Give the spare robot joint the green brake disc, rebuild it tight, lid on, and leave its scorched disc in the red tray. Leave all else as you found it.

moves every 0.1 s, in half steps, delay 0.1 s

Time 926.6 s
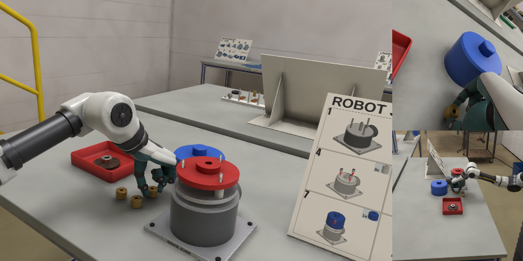C520 R482591405500600500580500560009t515530624i516563625m506543570r490540562l480539555e402560340

Rm500500497r500500497l500500498
hold
Rt500509498i501492498m500500497r500501497l500501498
Rt500507498i501494498m500500497
Rt500505499i501496499m500501498
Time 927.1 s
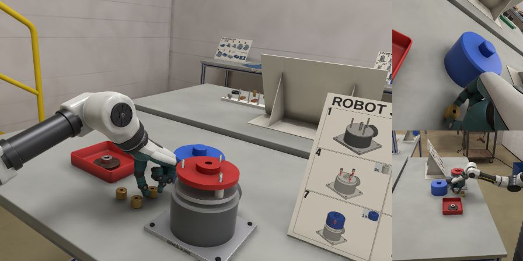C520 R482591405500600500580500560009t515529624i515563626m506544565r490540558l479540553e402560340

Rt500504499i501497499m500501500r499501500l500501500
Rt500505499i501495499m500500502r500501501l500501501
R498488500t500508498i501492498m500500501
R498470500t500510497i501490497m500500499r500501499l500501500
R498448498m500501498l500500499
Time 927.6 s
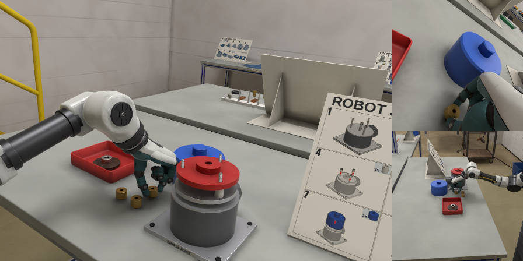C520 R482590405500600500580500560010t515529624i516564626m506544565r490542558l479541553e402559340

R498430498i501490497
R500422498500502500500t501512497i502488496r500501499l500500499
R506418497500506500500t501513497i502487496
R512420497500510502500
R520418496500512500500m500500499
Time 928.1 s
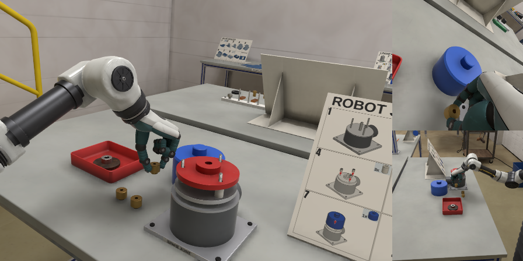C520 R483573404500600500581500558009t515530624i515563625m506545563r490543556l478542551e407555340

R526418495500514500500
R528420495500514500500t501511497i501489497
R531426491500514500500t501510497i501490497
R541436484500514500500t501509498i501491498
R551448473500516500500t501508498i501492498
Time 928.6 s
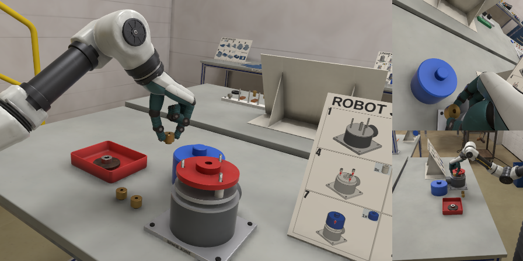C520 R491555403499600500588500548009t515530624i515563625m506545562r490543556l478542551e413547348

R559464464500514500500m500500501
R562476457500514498500t500506498i501494498
R564482459500514498500t500505499i501495499m500500502r500499501l501500501
R565482463500514498500t500504499m500500503r500499502l501499502
R559484468500512498500t500507498i501492498m500499503r500499503
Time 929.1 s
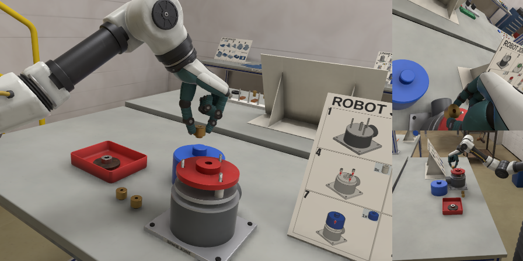C520 R507548394499600500593501537010t515529624i515564626m506545564r490542557l478542552e419536353

R547490471500510498500t501510498i502489497m500500501r500500501
R532502477t501509498i501491497m500500499r499501499l500501499
R516508484498504498500t501508498m500501498r499501498
R505506491t501507498i501492498
Rt500508498r500500499
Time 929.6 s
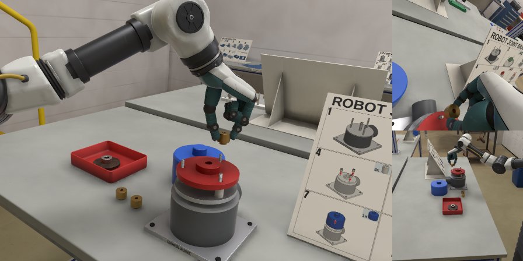C520 R517549388499600500595501531010t515530624i515563625m506545564r490543557l478542552e422528357

Rt501512497i502488497l500500499
Rr500500499
Rt501510497i501489497m500500499
Rt501508498i501492498
Rt500505499i500495499m500500501
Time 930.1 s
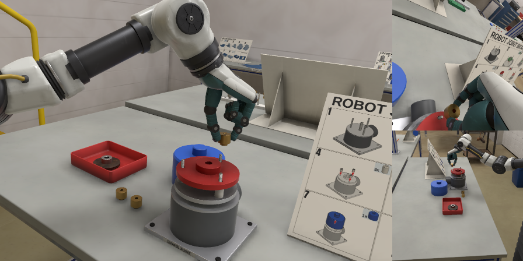C520 R517549388500600500595501531009t515530624i515563626m506545563r490543556l478542551e422528357

R494498499t500504499r500500501l501499501
R494502499t500503499i500496499m500499503r500499503l501499502
R494504499m500499504r500499504l501499503
R494502501t500503500i501497499m500499504r500499504l501499503
R494502501m500500504l500499503
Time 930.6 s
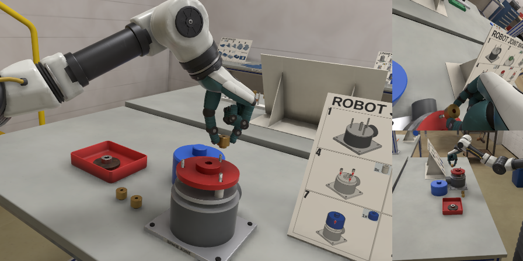C520 R517550388499600499595501531010t515529624i515564626m506544567r490542560l479540554e422529357

R494504501t500505499i501495499
R494506501m500500501
R496506500t500504499i500496499
R496504500t500503499
R496502500i500497499m500500501r500500501
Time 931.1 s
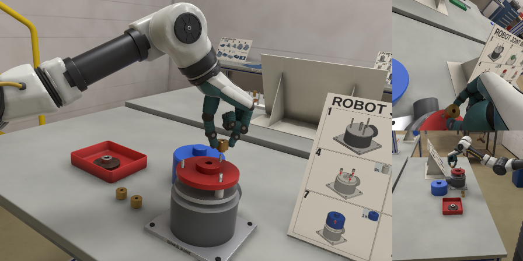C520 R517553388499600500595501531010t515529624i515564626m507543569r490541562l478540556e422530356

R496500500t500502499
Rt500505499i500495499
Rt501509498i501491498m500500499r500500499l501500499
Rt501513497i502487496m500500497r500500497l501501498
Rt501512497i502488496
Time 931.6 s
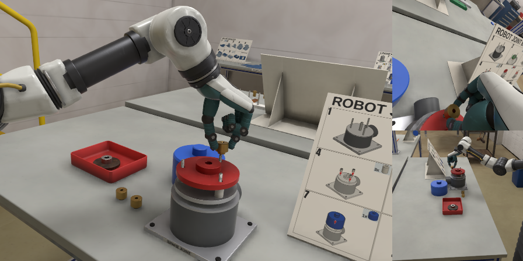C520 R517553388500600500595501531009t515530624i515563626m507543569r490541562l479540556e421531356

Rt501509498i502491497m500500497r500501497l500501498
Rt500507498i501493498m500500497r500501497l500500498
Rm500501498l500501498
R494496499t501510498i501491498m500501498
R492498499t501512497i501489497r500501499l500501499
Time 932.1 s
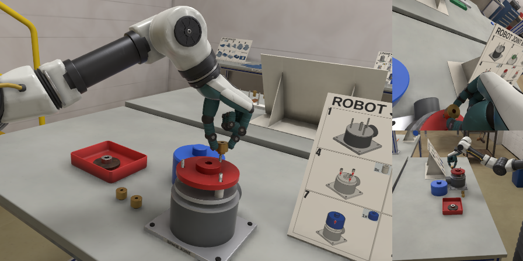C520 R517553388500600500595501531009t515529624i515563625m507544565r490542558l479541552e421531356

R492498497t501513497i502488497m500501498r500501499
R494498497t501509497i502490497l500500499
R496498498t500507498i501493498
R496500500t500505499i500494499m500500501l500500501
Ri500495499m500499502r500499501l500499502
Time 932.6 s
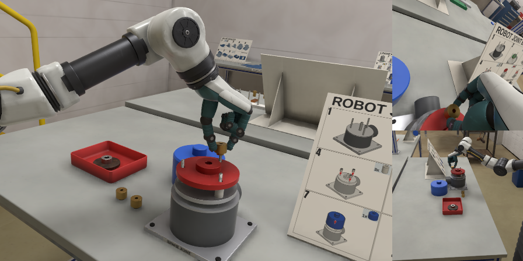C520 R516554388500600500595500531010t515530624i515563625m507545563r490543557l478542551e421532355

R496502500t501506499i501494499m500499503r500499502
R496496500t501505499i501495498
Rm500500502r500500502l501500501
Rl501500501
Rm500500502
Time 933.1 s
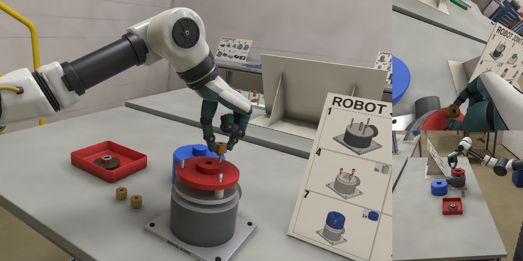C520 R516554388499600500595501531010t515529624i515564625m507544566r490542559l478541553e421532355

hold
hold
Rt501508498i501491498r500499501l500500501
R498494500t501513497i502487497m500500499r500500499l500500499
Rt501513496i502486496m500500497r500500498l500501498
R500496502i502488497
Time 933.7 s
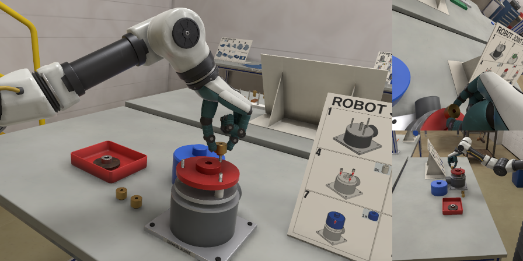C520 R516554388500600500595501531009t515530624i515563625m507544567r490542560l479541554e421532355

Rt501509497i501491497m500500497r500501497l500501498
R498496498t501507498i501493498m500501498
R496496496t500505499i500494498m499501500r500500499
R496498496t500508498i501492498r500500501l500499501
Rt501512497i502488497
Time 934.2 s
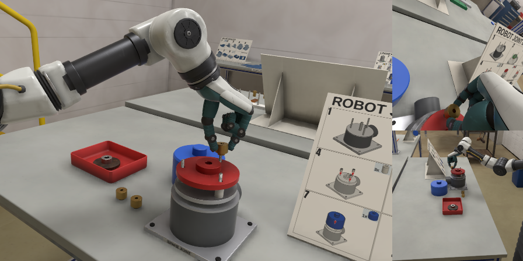C520 R516554388500600500595501531010t515530624i515564625m507545564r490543556l478542551e421531356

R496500500t501513496i502487496m500500499r499501500l501500500
Rr499501499
R496500498t501511497i502489497l500501499
R496498498t501510498i502490498r500500499
R496498498
